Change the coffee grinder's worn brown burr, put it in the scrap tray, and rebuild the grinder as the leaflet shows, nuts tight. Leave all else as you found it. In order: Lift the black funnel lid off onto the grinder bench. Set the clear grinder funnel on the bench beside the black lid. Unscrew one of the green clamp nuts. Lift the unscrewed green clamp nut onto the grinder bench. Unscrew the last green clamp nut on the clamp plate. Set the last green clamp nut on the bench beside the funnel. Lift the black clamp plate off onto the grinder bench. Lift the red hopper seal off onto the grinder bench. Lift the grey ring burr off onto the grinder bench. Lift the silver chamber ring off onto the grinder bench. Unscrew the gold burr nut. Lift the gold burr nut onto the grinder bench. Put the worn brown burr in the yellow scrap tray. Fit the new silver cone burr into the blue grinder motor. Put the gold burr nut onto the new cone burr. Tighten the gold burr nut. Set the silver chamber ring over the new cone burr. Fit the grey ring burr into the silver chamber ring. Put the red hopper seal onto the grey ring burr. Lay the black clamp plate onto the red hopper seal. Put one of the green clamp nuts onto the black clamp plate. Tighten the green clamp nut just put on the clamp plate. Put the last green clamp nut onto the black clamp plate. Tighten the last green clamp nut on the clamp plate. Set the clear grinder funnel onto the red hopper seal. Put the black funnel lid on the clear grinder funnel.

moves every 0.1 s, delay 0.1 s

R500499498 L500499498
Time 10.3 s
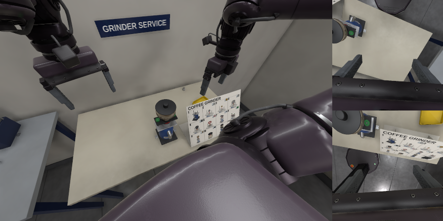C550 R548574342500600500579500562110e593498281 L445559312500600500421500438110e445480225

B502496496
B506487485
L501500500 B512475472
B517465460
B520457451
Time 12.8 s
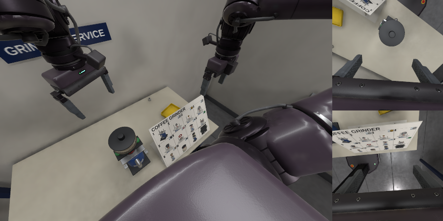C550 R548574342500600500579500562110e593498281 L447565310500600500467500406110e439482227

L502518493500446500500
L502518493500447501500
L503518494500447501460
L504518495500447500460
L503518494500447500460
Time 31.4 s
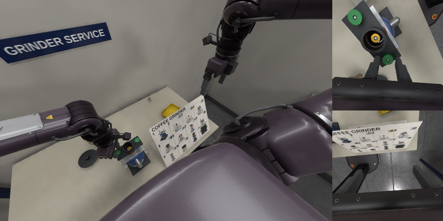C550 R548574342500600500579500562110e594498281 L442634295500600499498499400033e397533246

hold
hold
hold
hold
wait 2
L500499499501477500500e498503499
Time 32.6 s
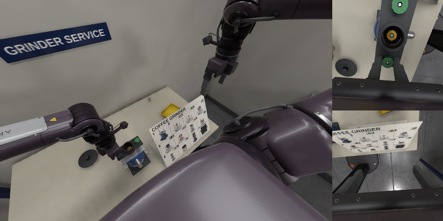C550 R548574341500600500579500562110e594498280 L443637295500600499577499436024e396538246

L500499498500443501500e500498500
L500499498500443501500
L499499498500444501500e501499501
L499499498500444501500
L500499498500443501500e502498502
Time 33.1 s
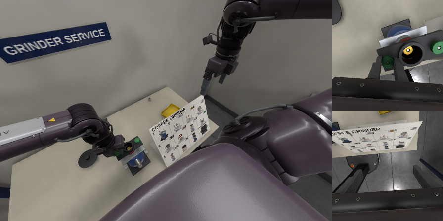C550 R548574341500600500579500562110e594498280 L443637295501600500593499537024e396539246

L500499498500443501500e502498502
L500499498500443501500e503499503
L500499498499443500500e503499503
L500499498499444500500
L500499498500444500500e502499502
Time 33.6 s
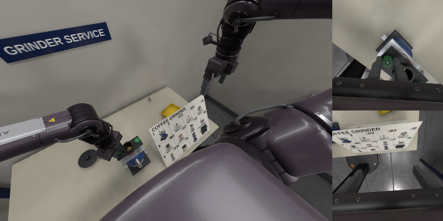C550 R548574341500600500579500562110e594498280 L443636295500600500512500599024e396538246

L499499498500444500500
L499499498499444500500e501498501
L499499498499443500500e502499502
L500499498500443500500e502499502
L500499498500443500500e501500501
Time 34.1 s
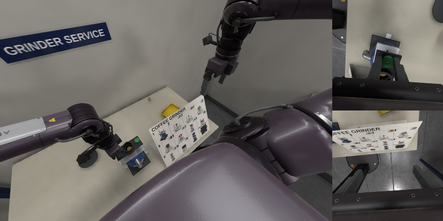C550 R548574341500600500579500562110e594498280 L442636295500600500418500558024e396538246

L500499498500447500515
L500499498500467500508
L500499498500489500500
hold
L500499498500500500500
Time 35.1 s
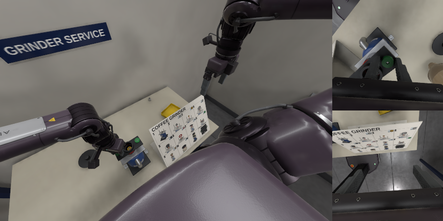C550 R548574342500600500579500562110e594498280 L443636295500600500403500525032e396539246

L500495498500559500500e506482501
L500494498500559500500e506483501
L500495498500559499500e507484501
L500496498500559499500e507485501
L500497499500559500500e508484502
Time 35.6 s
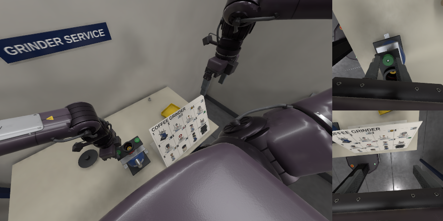C550 R548574342500600500579500562110e594498281 L443634295500600500481500598032e399529246

L500499499501559500500
L500500499500559500500e510485503
L499499498500559500500
L500499499501559500500e512484502
L500499499500559500500
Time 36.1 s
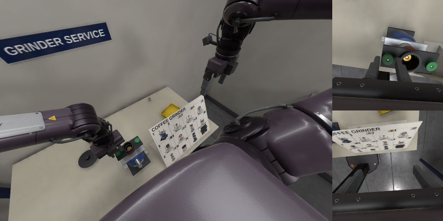C550 R548574342500600500579500562110e594498281 L442633295500600500580500560032e404521247

L500499499500560500500
L500500499500559499500e515485503
L500501498500559499500e511490503
L500501498500559500500e506496502
L499503498500559500500
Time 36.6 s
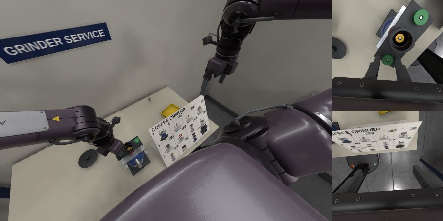C550 R548574342500600500579500562110e594498281 L442634295500600500588500453032e411513248

L499504499500559499500e500504503
L500504499500559499500e496507503
L500504498501559500500e500504503
L500503498501555500468e503501503
L500501498500534500500
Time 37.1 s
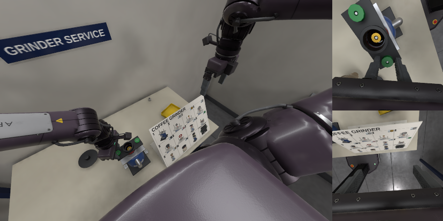C550 R548574342500600500579500562110e594498281 L442636295500600500497500400032e412514249

L500500499500512500500
hold
L500499498500496500500e496506500
L500499498500475500500e484517498
L499499498500452500500
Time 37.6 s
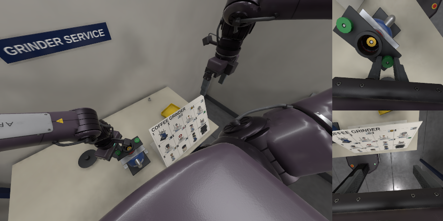C550 R548574341500600500579500562110e594498280 L442636295500600500484500401024e411514249

R500499498 L499499498500442500500
L499499498500441500500
L500499498500441500500
L500499498500441500500
L500499498500441500500e492515499
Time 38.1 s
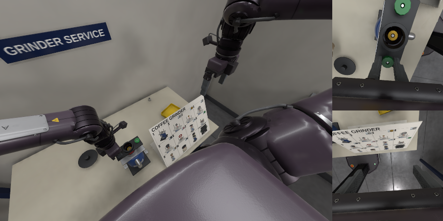C550 R548574341500600500579500562110e594498280 L442636295500600500580500440024e402525247

L500499498500441500500
L500500498500441500500
L500500498500441500500e494515499
L500500498500441500500e499507501
L500500498500441500500
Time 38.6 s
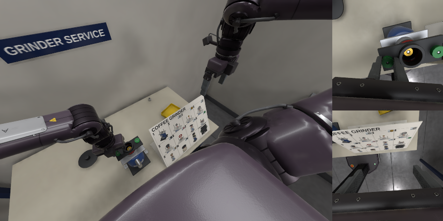C550 R548574341500600500579500562110e594498280 L443636295500600500589500546024e398533246

L500499498500440500500
L500499498500440500500
L500499498500441500500e499509501
L499499498500441500500e502499502
L499499498499441500500e501497501
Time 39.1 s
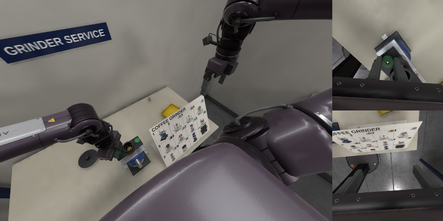C550 R548574341500600500579500562110e594498280 L443636295500600500497500600024e396539245

L499499498499441500500e501500501
L499499498499441500500e502499502
L499499498500441500500
L499499498500440500500e501499501
L499499498499444500514
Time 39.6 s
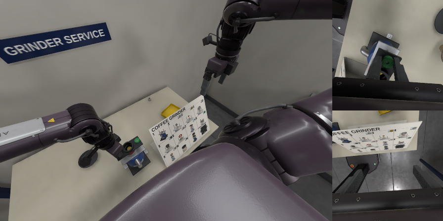C550 R548574342500600500579500562110e594498280 L442636295500600500409500541024e395539245

L499499498499466500508e500503501
L499499498500488500500
hold
hold
L500499498
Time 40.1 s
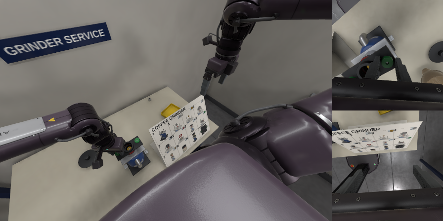C550 R548574341500600500579500562110e594498280 L442636295500600499400500500032e395539245

hold
hold
hold
hold
L500499499500525500500
L500497499500550500500e505485502
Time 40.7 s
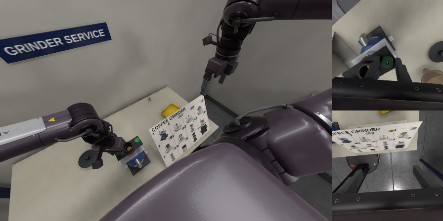C550 R548574342500600500579500562110e594498281 L442636295500600499400500500032e395539246

L500495499500558499500
L500494498500559500500e506482501
L500494498500559500500e506483501
L500495499500559500500e507482501
L500497499500559500500e509483502
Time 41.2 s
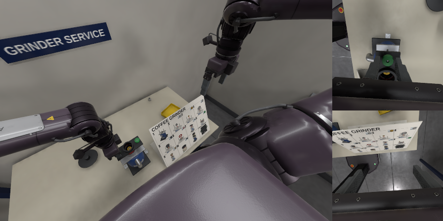C550 R548574342500600500579500562110e594498281 L443634295500600500450500586032e398530246

L500498498500559500500
L500499498500559499500e510484502
L500499499500559499500
L500499499501559500500
L500499499501559500500
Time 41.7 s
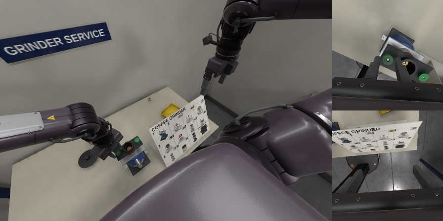C550 R548574342500600500579500562110e594498281 L443633295500600500556500583032e404521247

L499499499500559500500e514484503
L500499498500560500500
L500500498500559500500
L500501499500559499500e508494503
L500501499500559499500e506497503
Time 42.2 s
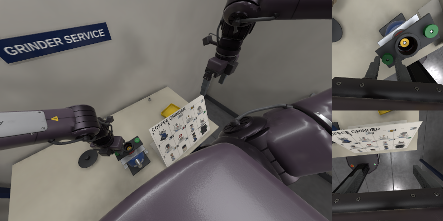C550 R548574342500600500579500562110e594498281 L442633295500600500599500485032e410513248

L499503499500559500500e503501503
L500505499500559500500e499506503
L500505499500559500500e499505503
L500503498500559499500e500503503
L501502498500555499468e498505502
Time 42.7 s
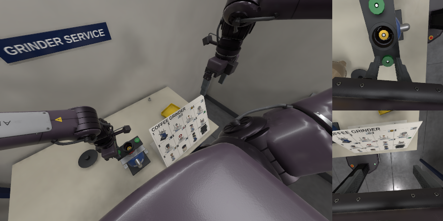C550 R548574342500600500579500562110e594498281 L442635295500600499529500404032e412514249

L500501498500534500500
L500500499500512500500e498504501
hold
hold
hold
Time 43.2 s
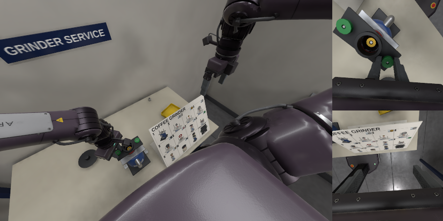C550 R548574342500600500579500562110e594498281 L442636295500600499477499403025e411515250

L500500499501496500500
L500500499501475500500
L500499499500453500500
L500500499500443500500
L500500498500441500500
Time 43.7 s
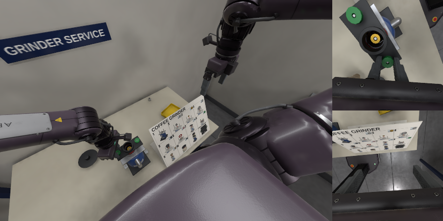C550 R548574342500600500579500562110e594498281 L442636295500600499514499401025e407518249

L500500498500440500500e490515499
L500500499500440501500
L500500498500441501500
L500500498500441500500
L500500498500441500500
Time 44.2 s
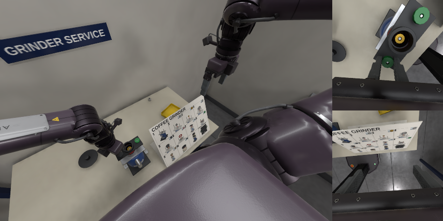C550 R548574342500600500579500562110e594498281 L443636295500600500595500470025e401527248

L500500498500441501500e494514499
L500500498500441501500
L500500498500441501500
L500500498500441501500
L500500498500441500500e496512499
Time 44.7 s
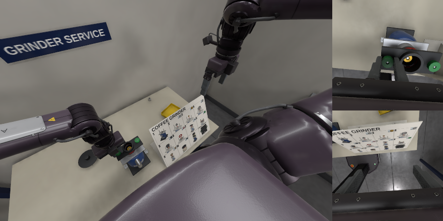C550 R548574341500600500579500562110e594498280 L443636295500600500569500573025e397536246

L500500498500441500500e501499501
L500500498500441500500
L500500498500441500500e502500502
L500500499500441500500e502499502
L501500499500440500500e502498502
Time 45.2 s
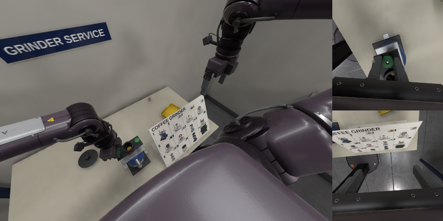C550 R548574342500600500579500562110e594498281 L443636295500600500465500594025e396538246

L500500498500440500500e502501502
L500500498500441500500e499502500
L500500498500445500514e501500501
L500500498500465500507
hold
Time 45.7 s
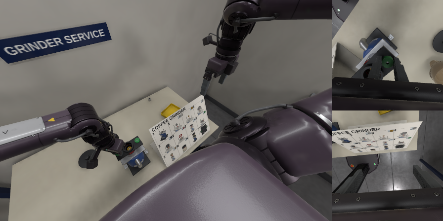C550 R548574342500600500579500562110e594498281 L443636295500600500401500511025e396537246

hold
L500499499500504500500
L500498499500525500500
L500497499500547500500e506486503
L500496499500557500500
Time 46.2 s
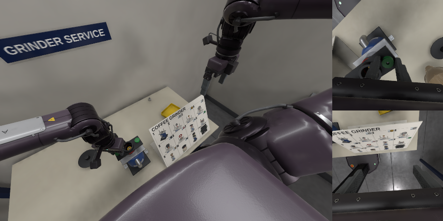C550 R548574342500600500579500562110e594498280 L443636295500600500401500516032e396537246

L500494499500559500500
L500494499500560500500e507483501
L499495498500559500500e508481501
L499496498500559499500e509482501
L500497499500559499500e510484502
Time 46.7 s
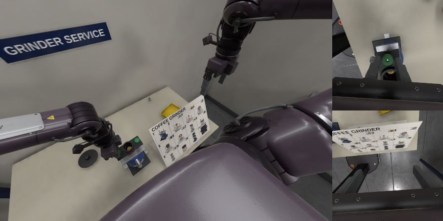C550 R548574342500600500579500562110e594498281 L443633295499600500470500595032e400527246

L500499499500559500500
L499499499501559500500
L499499498501559500500e512484502
L500499498500559500500
L500500498500559500500
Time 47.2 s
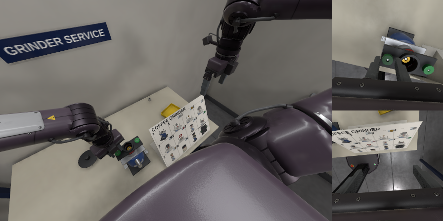C550 R548574342500600500579500562110e594498281 L442633295500600500573500568032e405518247

L500500498500559499500e514486502
L500500499500559499500e512489502
L499500499500559500500e507495502
L499502499500559500500
L500503499500559499500e501502503
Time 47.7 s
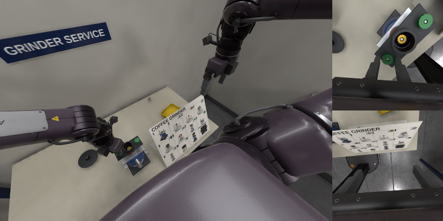C550 R548574342500600500579500562110e594498281 L442633295500600499593500464032e412512248

L500504499500559499500e491511502
L500505498501559500500e493510502
L500504498501559500500e498506502
L500502498500555500468e503501503
L500500499500534500500
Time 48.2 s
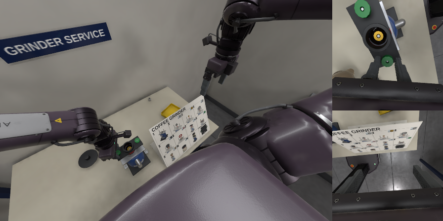C550 R548574342500600500579500562110e594498281 L442636295500600500508500400032e411515249

L500500499500512500500
hold
L500500498
hold
hold
L500500498500475500500e485517498
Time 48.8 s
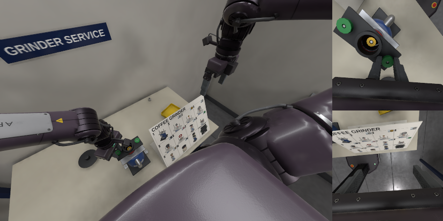C550 R548574342500600500579500562110e594498281 L442636295500600500477500403024e412514250

L500500498500450500500
L500499498500442500500
L500499498500441500500
L500500498500440500500
L500500498500440500500
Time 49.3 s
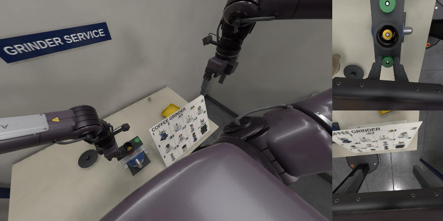C550 R548574341500600500579500562110e594498280 L442636295500600500564500423024e404523248

L500500499500440500500
L500500499500441500500e493514499
L500500499500442500500
L500500499500441500500e495511499
L500500499500441500500
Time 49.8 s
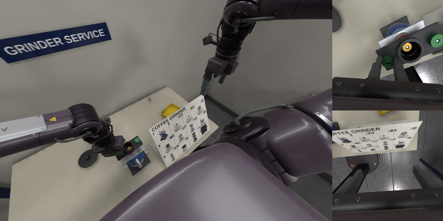C550 R548574342500600500579500562110e594498281 L443636295500600500597500525024e398531247

L499500499500441500500e497510500
L499500499500440500500
L499500499500441501500
L499500499500441501500e499509501
L499499499500441500500e501499501
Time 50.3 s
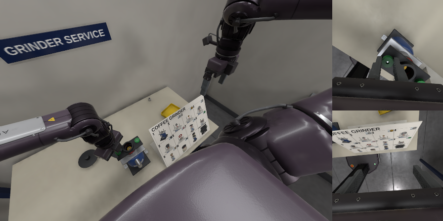C550 R548574342500600500579500562110e594498281 L443636295500600500520500598024e396538246

L499499498500441500500e501500501
L499499498500440500500e503497502
L499499498500441500500e503498502
L499499498500441500500e502500502
L499499498500440500500e502500502
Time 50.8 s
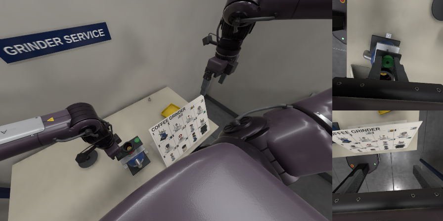C550 R548574341500600500579500562110e594498280 L443636295500600500420500560024e396537245

L499499498499445500500
L499494498500466500500e500501500
L499489498500488500500e502488499
L499486498e504485500
L500487498e504487500
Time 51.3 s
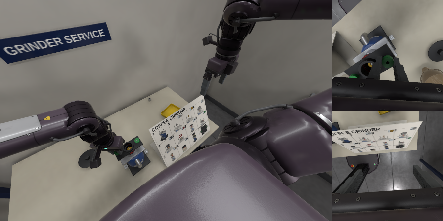C550 R548574341500600500579500562110e594498280 L442633295500600500400500500024e396536245

L501492499
hold
hold
hold
hold
L500497485500510500500
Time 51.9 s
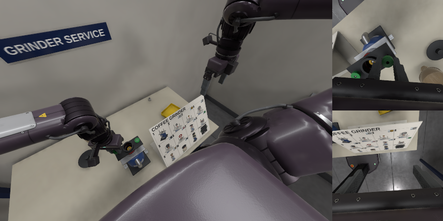C550 R548574342500600500579500562110e594498281 L442630295500600499400500500024e396533245

L500498470500522500500
L499508459501532500500
L499522452500539500500e488502483
L499533453500543500500e490508488
L499539458500543500500e493514494
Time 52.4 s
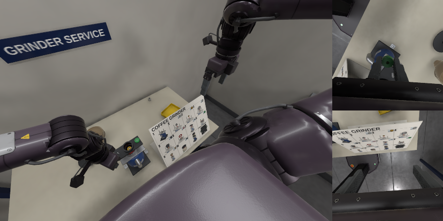C550 R548574342500600500579500562110e594498281 L442634279500600500410500544024e391532237

L499544462500544500500
L498547465500544500500e491532495
Re500499503 L499549467500544500500e488546488
L499551469500544500500e489555482
L499552473500543500500e491558475
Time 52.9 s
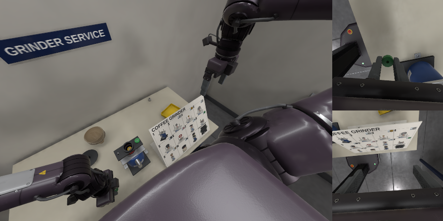C550 R548575342500600500579500562110e594498281 L442660259500600500473500596024e386548233

L499548478501540500500e495551472
L499539485501531500500e498537477
L498528492500520500500e500524485
L499518497500510500500e502516492
L500512499e502512494
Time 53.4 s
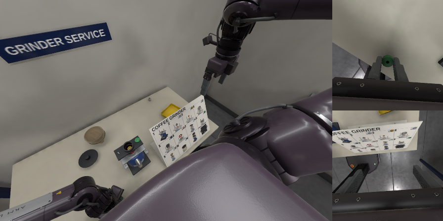C550 R548574342500600500579500562110e594498281 L441683250500600499535501594024e385571222

L500507500
L500503499
hold
hold
L500503499500500500518
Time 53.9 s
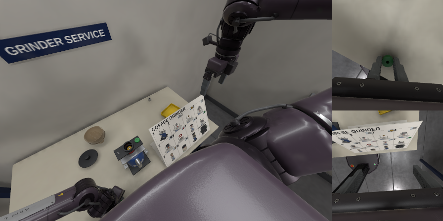C550 R548574342500600500579500562110e594498282 L441685250500600500538500593024e385574221

hold
hold
hold
hold
hold
